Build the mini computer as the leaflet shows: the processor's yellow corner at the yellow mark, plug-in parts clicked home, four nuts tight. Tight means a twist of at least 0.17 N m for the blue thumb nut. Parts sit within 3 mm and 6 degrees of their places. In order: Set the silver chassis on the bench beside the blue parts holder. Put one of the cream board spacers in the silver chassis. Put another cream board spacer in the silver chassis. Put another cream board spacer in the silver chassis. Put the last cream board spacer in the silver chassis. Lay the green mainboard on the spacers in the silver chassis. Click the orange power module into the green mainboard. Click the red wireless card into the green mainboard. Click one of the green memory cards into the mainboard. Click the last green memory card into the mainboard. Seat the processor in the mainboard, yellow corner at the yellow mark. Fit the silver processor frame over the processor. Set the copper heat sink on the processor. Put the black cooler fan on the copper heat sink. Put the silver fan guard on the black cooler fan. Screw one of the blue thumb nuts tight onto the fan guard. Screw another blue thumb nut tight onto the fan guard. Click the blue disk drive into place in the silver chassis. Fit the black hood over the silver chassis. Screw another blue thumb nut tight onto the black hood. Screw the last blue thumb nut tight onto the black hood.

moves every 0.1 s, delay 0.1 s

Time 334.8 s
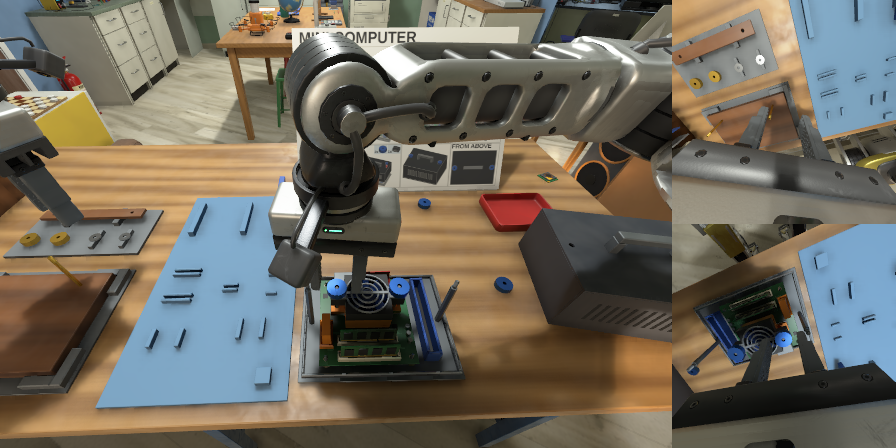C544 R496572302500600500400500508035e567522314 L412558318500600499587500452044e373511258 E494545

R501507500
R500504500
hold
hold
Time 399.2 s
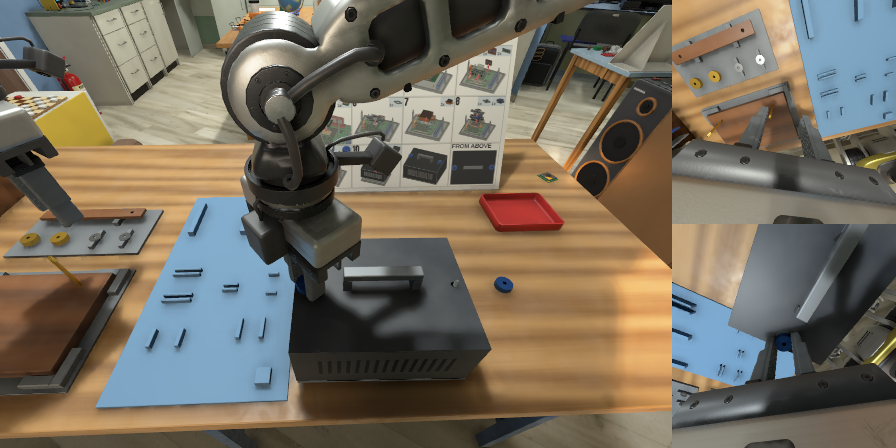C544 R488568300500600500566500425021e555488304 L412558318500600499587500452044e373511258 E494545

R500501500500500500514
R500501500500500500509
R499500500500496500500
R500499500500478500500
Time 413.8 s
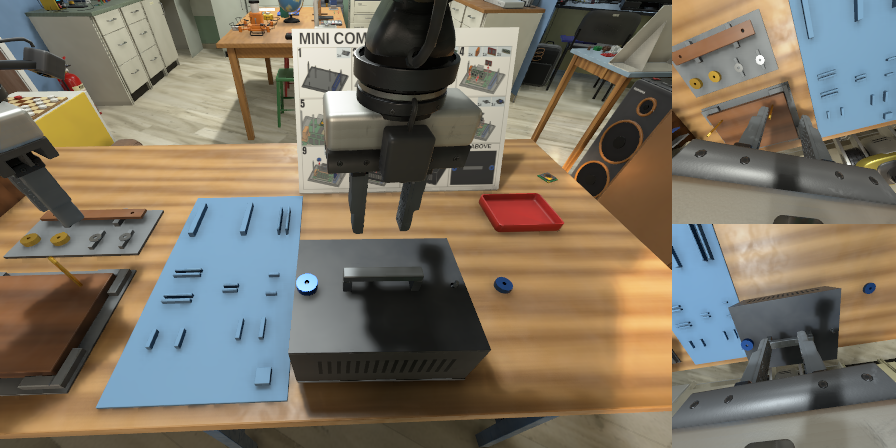C544 R509553309500600500598500518037e581497302 L412558318500600500587500452044e373512258 E494545

R524507506500452500500
R525507506500452500500
R525508506500452500500e522515491
R526509505501451500500
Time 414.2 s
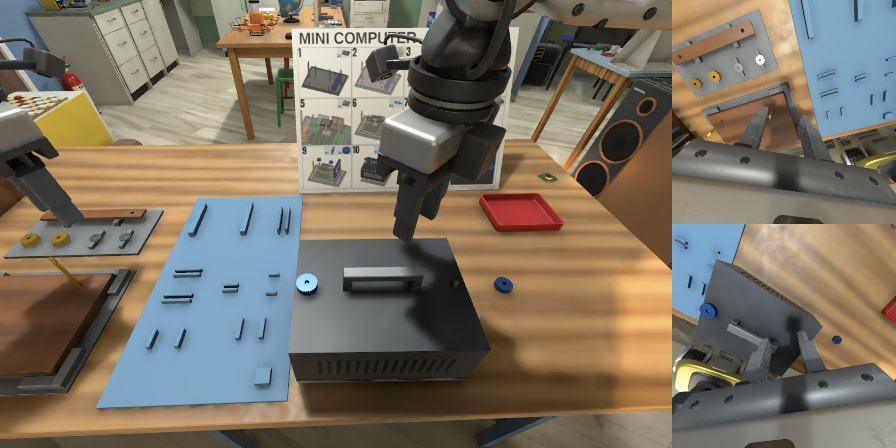C544 R519555311500600500563500578037e590506300 L412558318500600499587500452044e373512258 E494545

R526509504500451499500
R526509504500452499500
R526510504500452500500
R526512503500451500500e522514483
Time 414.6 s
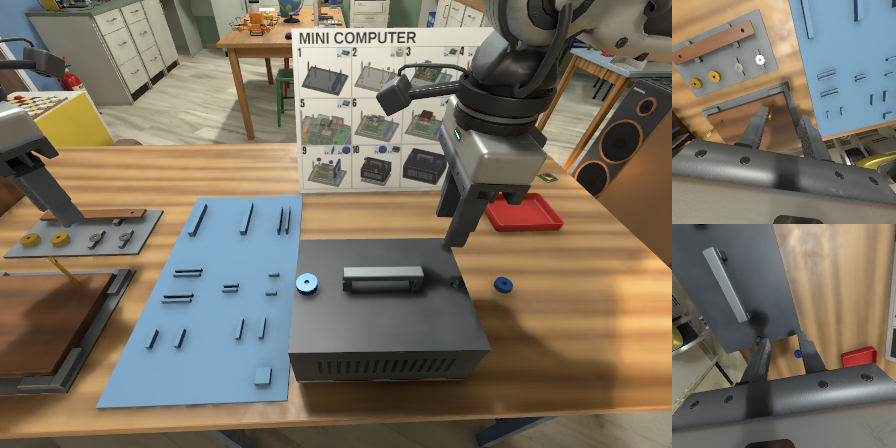C544 R530559313500600500497500600037e600513296 L412558318500600499587500452044e373511258 E494545

R526513503500451500500e520512482
R526514502500452500500
R526515502500452500500
R526516502500451500500
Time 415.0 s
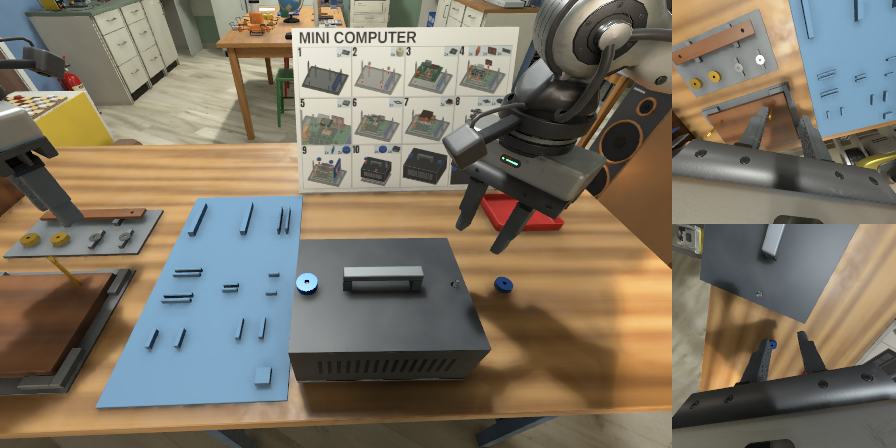C544 R541565314499600500432500574037e608519288 L412558318500600499587500452044e373511258 E494545

R525519501500452499500
R525522501500454499500
R523524500500456500500
R519526500500464500500
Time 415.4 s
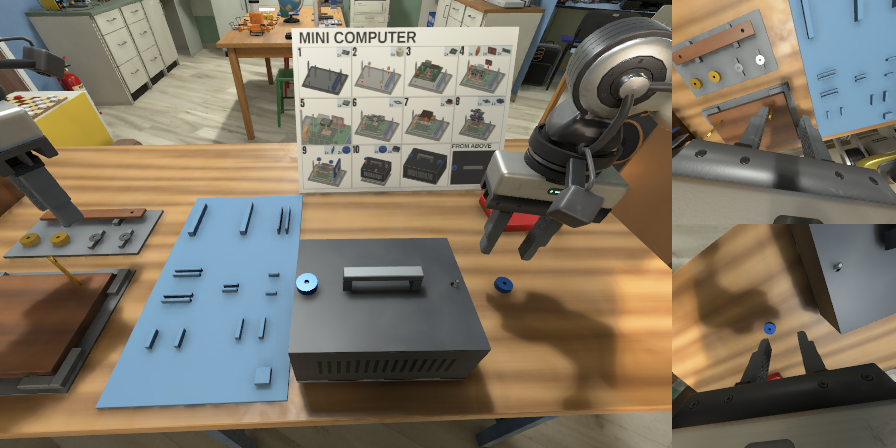C544 R552573315500600499401500513037e615525280 L412558318500600499587500452044e373511258 E494545

R514526499501474500500
R508522500500485500500e503502492
R503517500500494500500
R500509501
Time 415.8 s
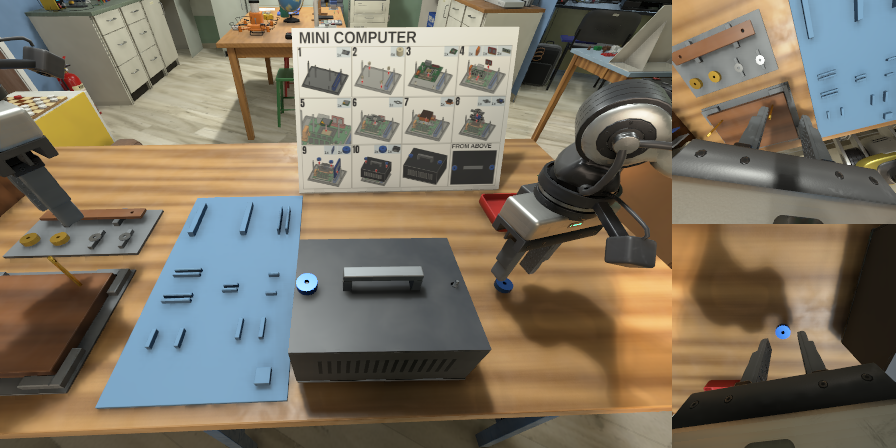C544 R559583315500600499404499473037e618528274 L412558318500600499587500452044e373511258 E494545

hold
hold
hold
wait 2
R500504500
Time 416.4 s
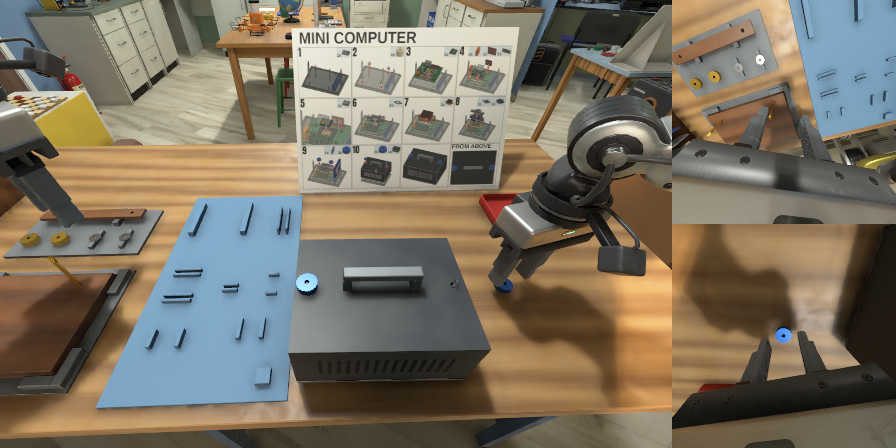C544 R559586315500600500404499472037e618529274 L412558318500600499587500452044e373511258 E494545

R500509500500499500500
R501512500
R501512501
R501510500
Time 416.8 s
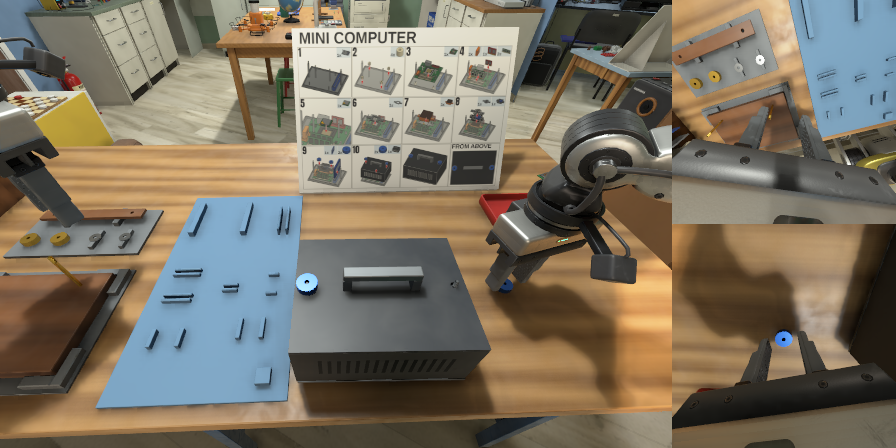C544 R559589315500600500404499471037e618529274 L412558318500600499587500452044e373511258 E494545

R500507500
hold
hold
R500500500500500500462
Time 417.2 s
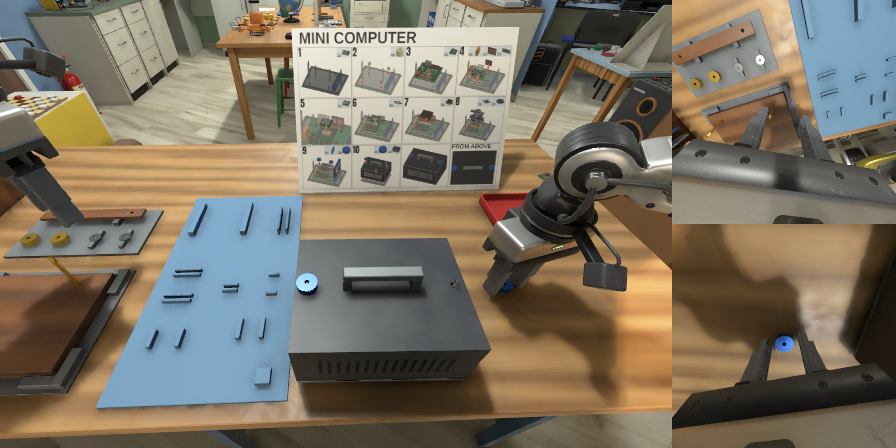C544 R559592315500600500404499471037e618530274 L412558318500600499587500452044e373511258 E494545

hold
hold
hold
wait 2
R498489499500498500500
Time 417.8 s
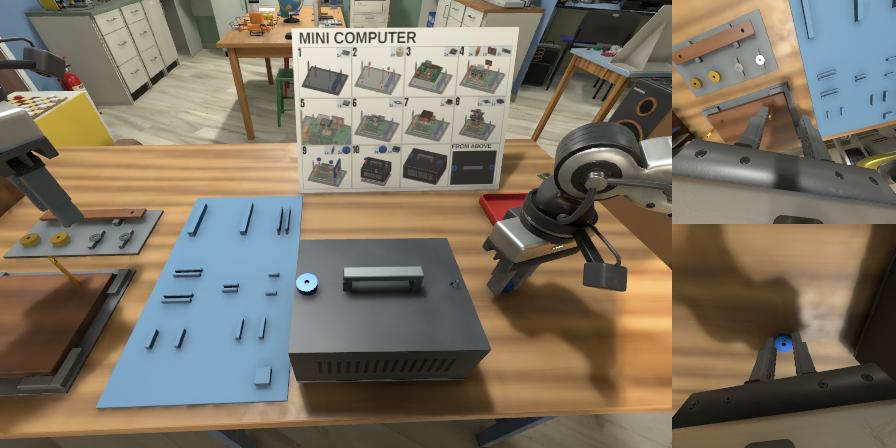C544 R559592315500600500404499471022e618530274 L412558318500600499587500452044e373511258 E494545

R495478498500496500500
R489471495500491500500
R482469492500486500500
R478470490500483500500
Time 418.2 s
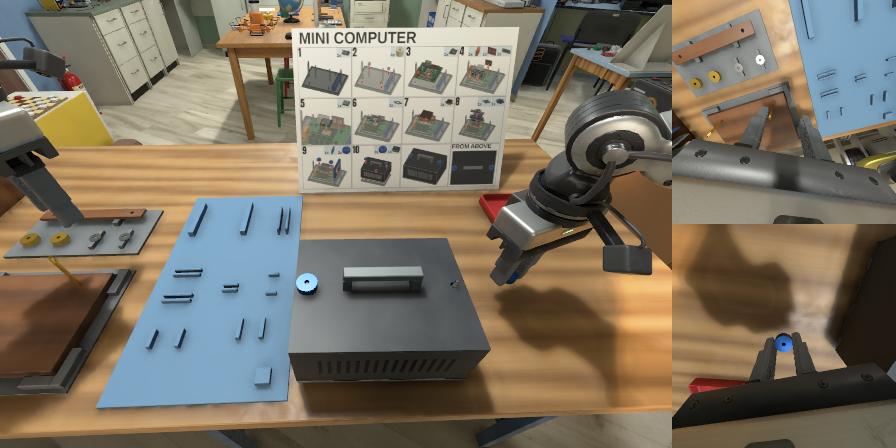C544 R556583313500600500408499462022e618528275 L412558318500600499587500452044e373511258 E494545

R476471488500481500500
R475472488500481500500
R476473489499481500500e486484519
R477476488499481500500
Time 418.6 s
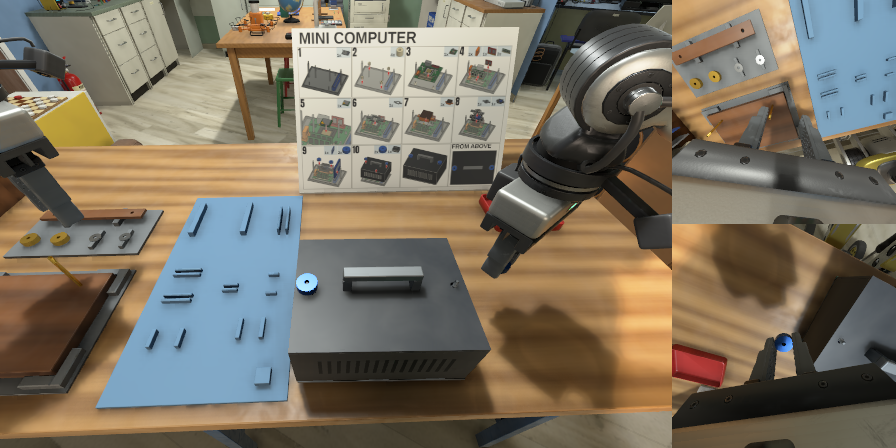C544 R545570309500600500421500438022e613524282 L412558318500600499587500452044e373511258 E494545

R477478488500481500500
R477482488500482500500
R478488490500483500500
R481499491499486500500
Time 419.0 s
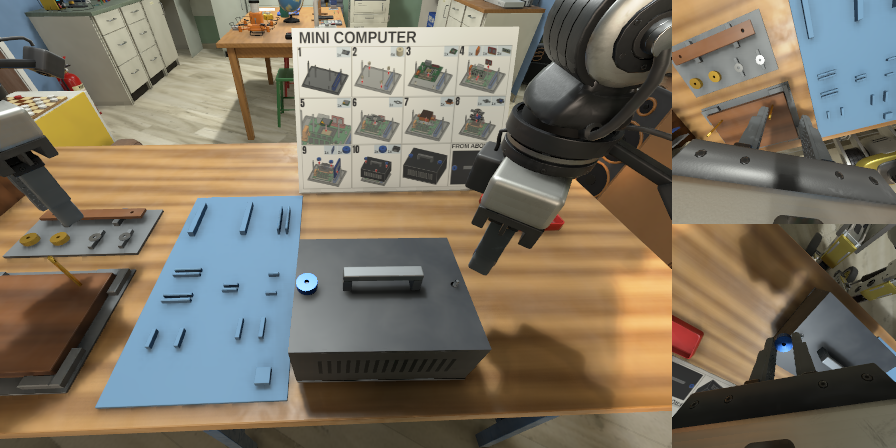C544 R536561303500600500441500419022e607518290 L412558318500600499587500452044e373511258 E494545

R486508493499489501500
R492513496500494501500
R497513499
R499508500
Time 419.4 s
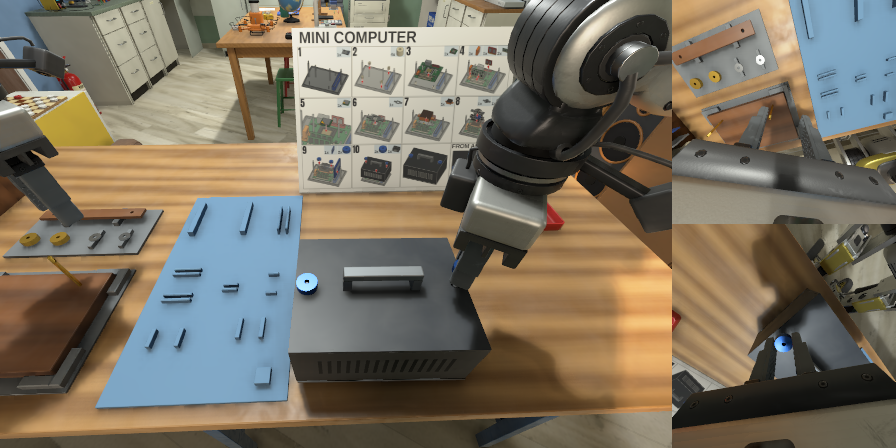C544 R531564301500600499453499412022e602518295 L412558318500600499587500452044e373511258 E494545

hold
hold
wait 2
R500501500
R499503500500501500500
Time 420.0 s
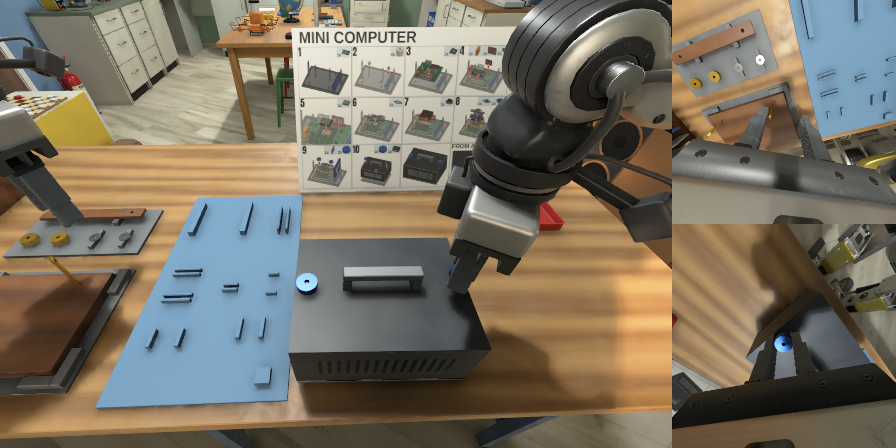C544 R530566301500600500453499412022e602519295 L412558318500600499587500452044e373511258 E494545

R499505500
R500505501
R500504500
R500505500
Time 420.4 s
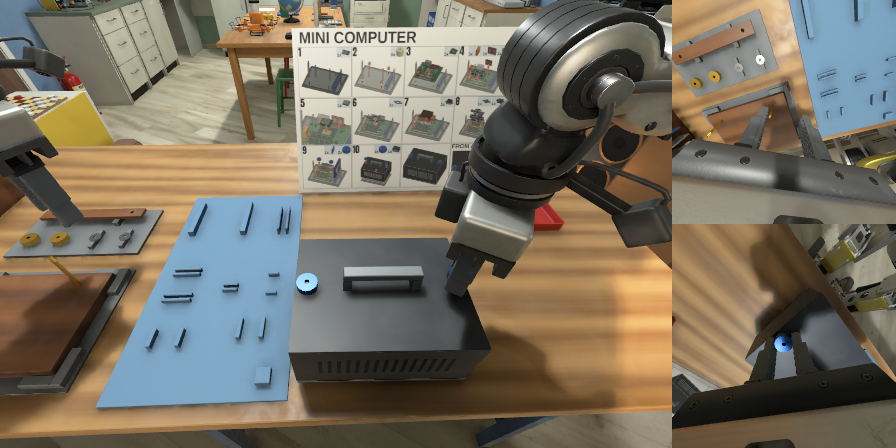C544 R530567301500600500452499412022e602520295 L412558318500600500587500452044e373511258 E494545

hold
hold
hold
R500501501
R500502502500504500500
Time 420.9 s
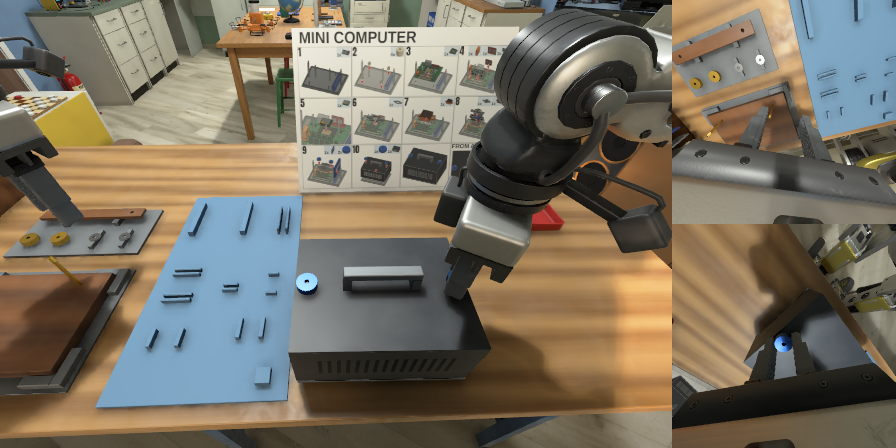C544 R530568301500600499452499412022e602520295 L412558318500600499587500452044e373511258 E494545

R499502502500523500500
R499502502500543500500e501495499
R499502502500553500500
R499502501500555500500
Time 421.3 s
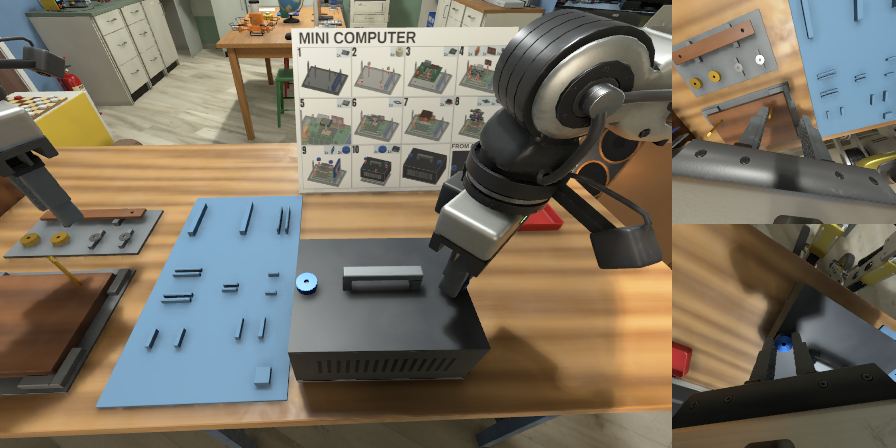C544 R530568301500600499421499439022e602519295 L412558318500600500587500452044e373511258 E494545

R499502502500555500500
R499502502501556500500e500494499
R499502502501556500500
R498502502500556500500
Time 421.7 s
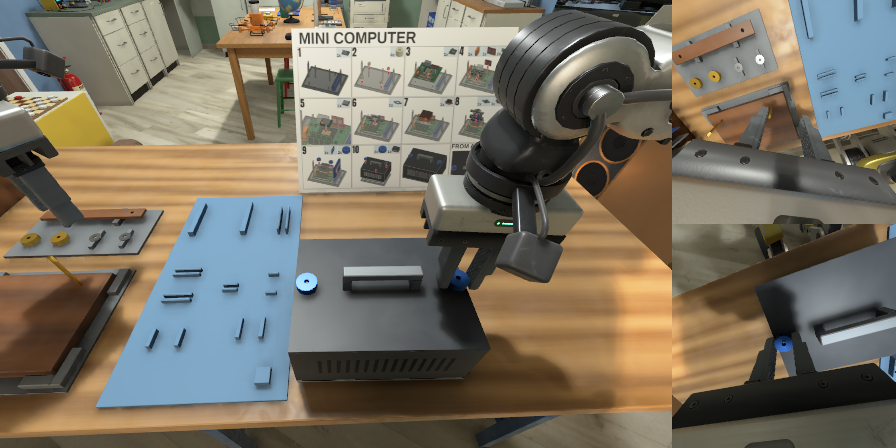C544 R530568301500600500401500515022e602518295 L412558318500600500587500452044e373512258 E494545

R498502501500556500500e499495500
R498502501501556500500
R498502501501555500500
R498502501501555501500e500493498
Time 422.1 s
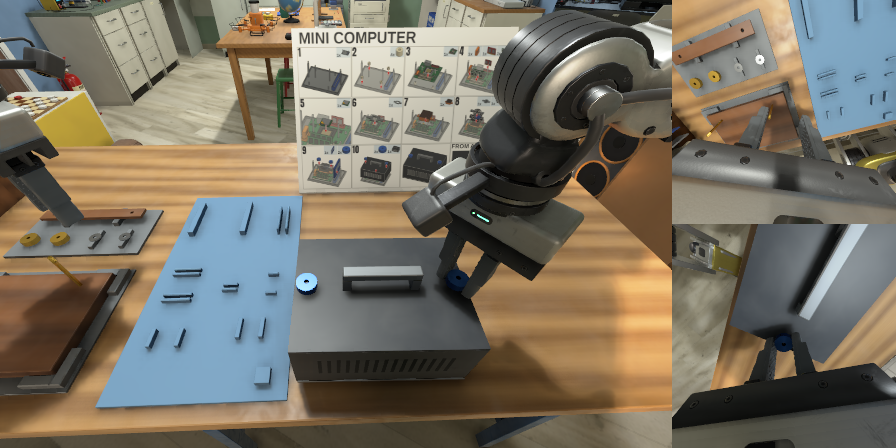C544 R530568301500600500443500582022e602515294 L412558318500600499587500452044e373511258 E494545

R498502501501556501500
R498502501501556501500
R498502502501555501500
R498502502501555500500e499495500
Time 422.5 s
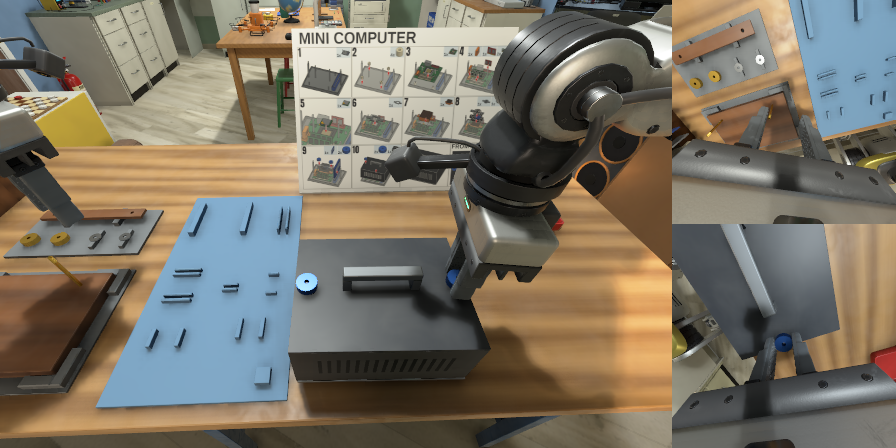C544 R530569301500600500520500598022e602513294 L412558318500600500587500452044e373511258 E494545

R498502502501556500500
R498502502501556500500
R498502502501556500500e499493499
R498502502501556500500
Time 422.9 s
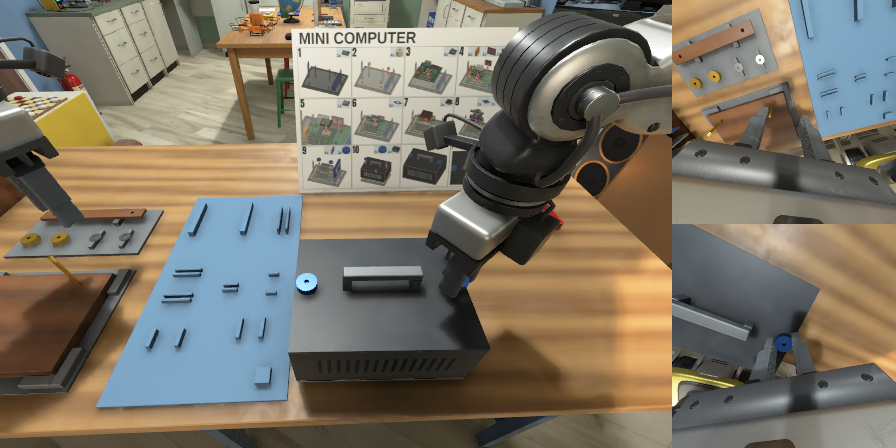C544 R530569301501600500585499553022e602511294 L412558318500600500587500452044e373511258 E494545

R498502502501556500500
R498502502501555500500e499493499
R499502502501555500500
R499502502501556500500
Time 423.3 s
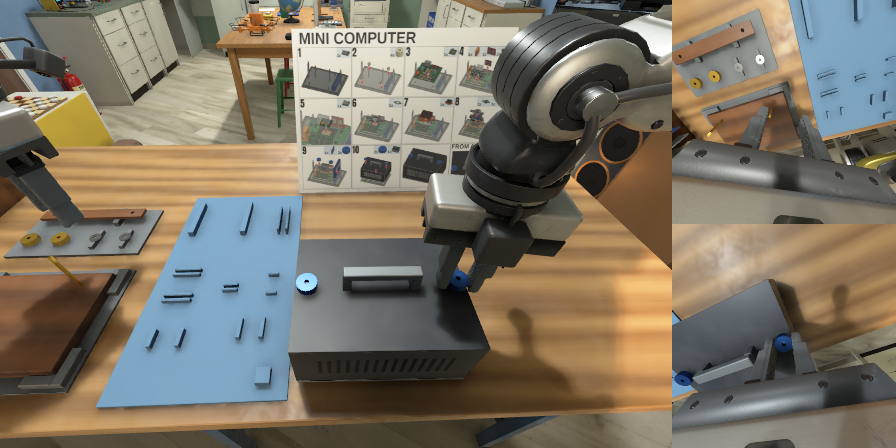C544 R530569301501600500597499475022e601508293 L412558318500600500587500452044e373512258 E494545

R499502502500556500500e499494498
R499502502500552500500
R499502502500533500500
R499502501500513500500
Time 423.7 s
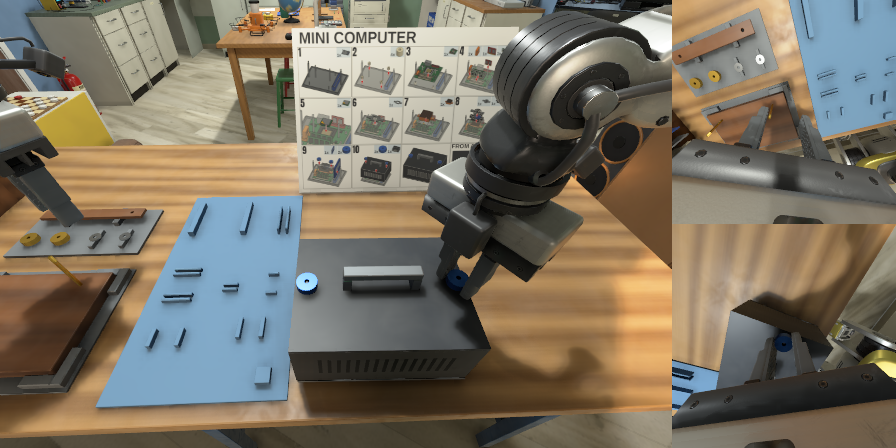C544 R530569301500600499554499416022e601506292 L412558318500600500587500452044e373511258 E494545

hold
hold
R499502501500500500514
R500502501500500500507
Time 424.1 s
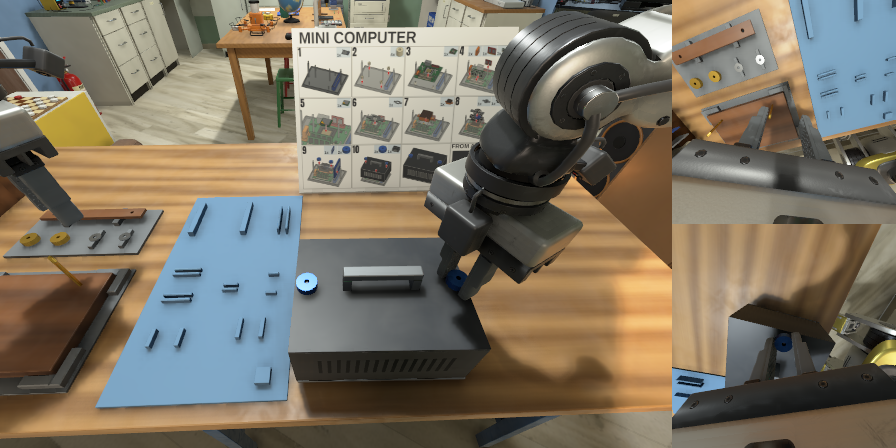C544 R530569301500600499549499413022e601505292 L412558318500600500587500452044e373511258 E494545

hold
R500500500
R500500500500496500500
R500500500500478500500
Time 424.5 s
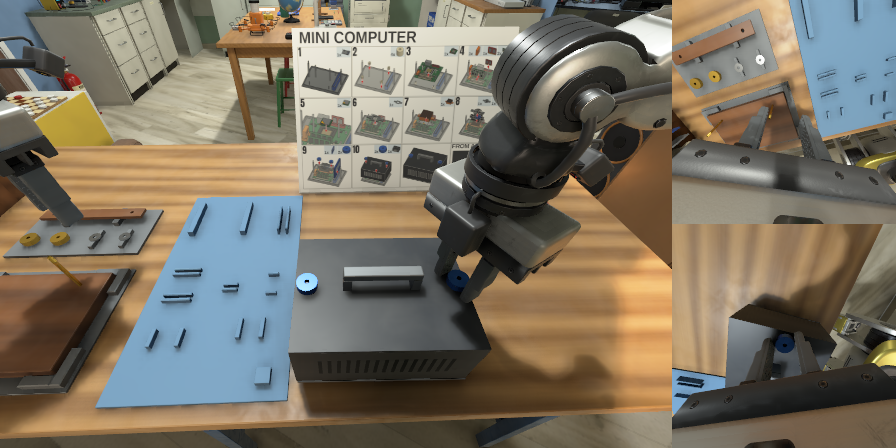C544 R530569301500600499550499413029e601506292 L412558318500600499587500452044e373511258 E494545

R500499500500459500500
R500500500500449500500e499503502
R500500501500447500500
R500500501500447500500
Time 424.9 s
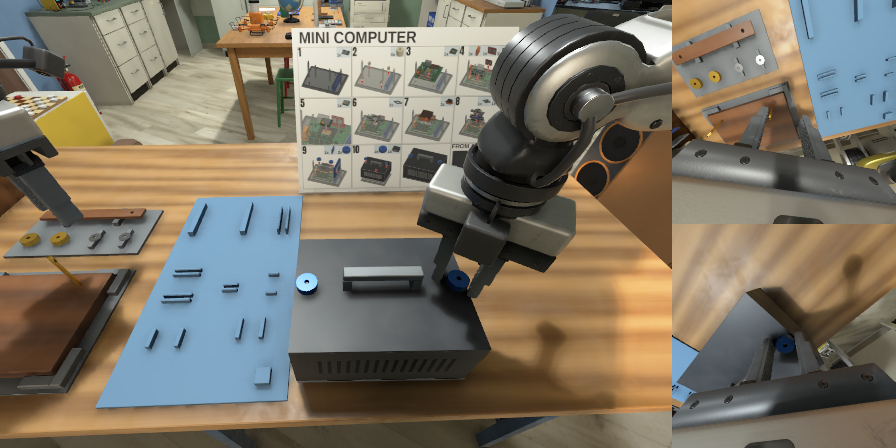C544 R530569301501600500590499456029e601507292 L412558318500600499587500452044e373511258 E494545

R500500500500447500500
R500500500500447500500e502504501
R500500500500446501500
R500500500500446500500
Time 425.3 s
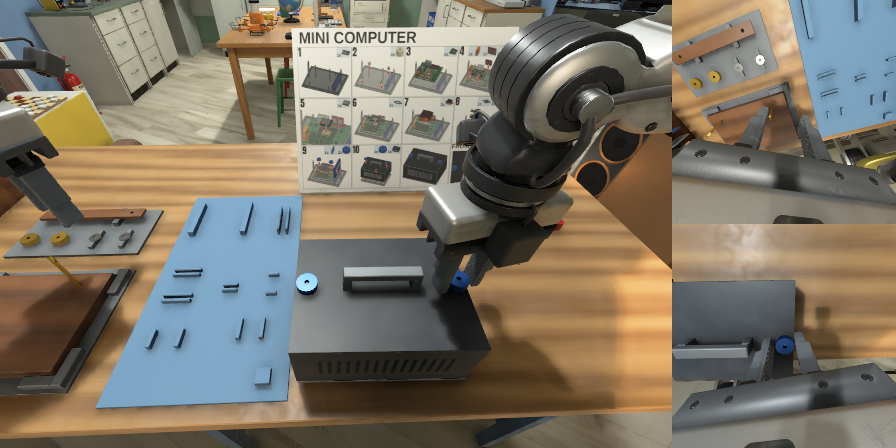C544 R530569301501600500595499533029e601510293 L412558318500600499587500452044e373511258 E494545

R501500500500447500500
R501500500500447500500e501503500
R500500500500447500500
R500500500500447500500
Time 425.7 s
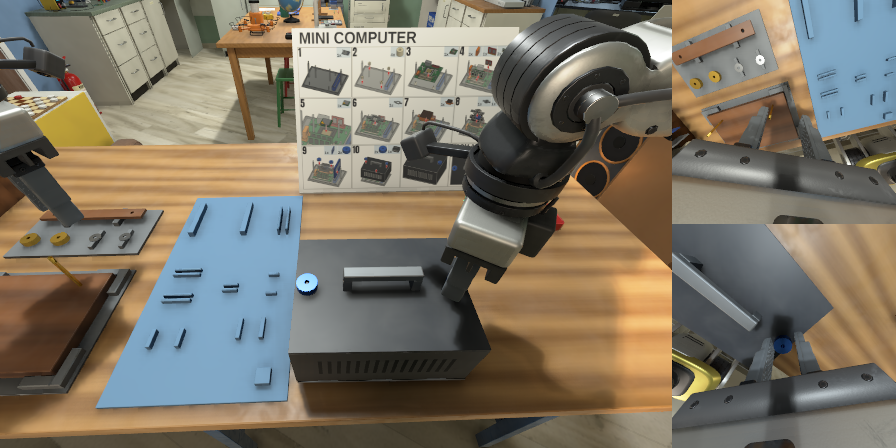C544 R530569302500600501544499590029e602512293 L412558318500600499587500452044e373512258 E494545

R500500500500447500500
R500500500500447500500e502504500
R500500500500446500500
R500499500500446500500
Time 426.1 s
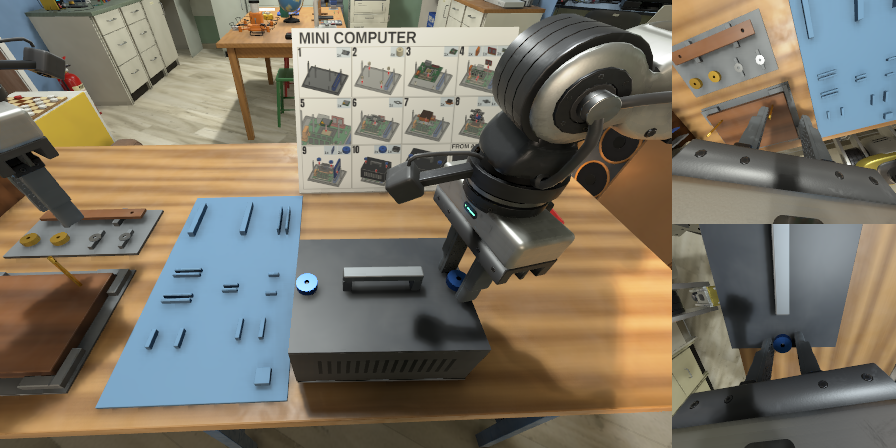C544 R530569301500600501467499595029e602514294 L412558318500600499587500452044e373511258 E494545

R500499500500447500500e500504501
R500500500500447500500
R499500500500447500500
R500500500499447500500e500505501
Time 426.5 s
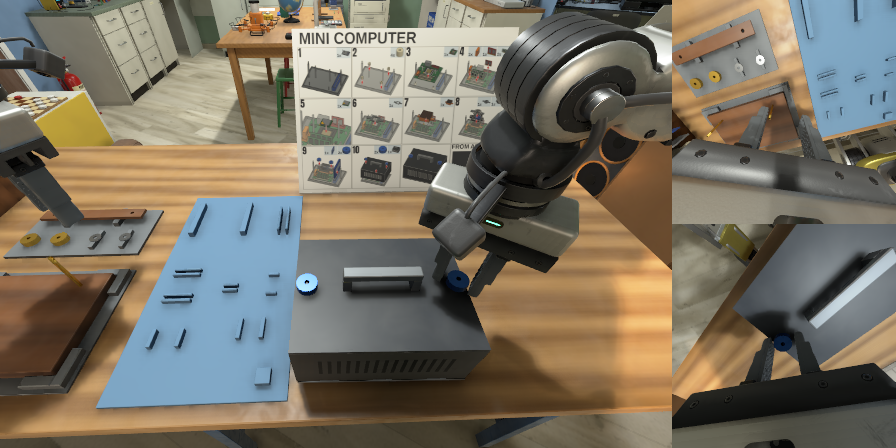C544 R530569301499600500410499543029e602516294 L412558318500600500587500452044e373511258 E494545

R500500500500447500500
R501500499500447500500
R501500499500447500500e500502500
R500500500500447500500
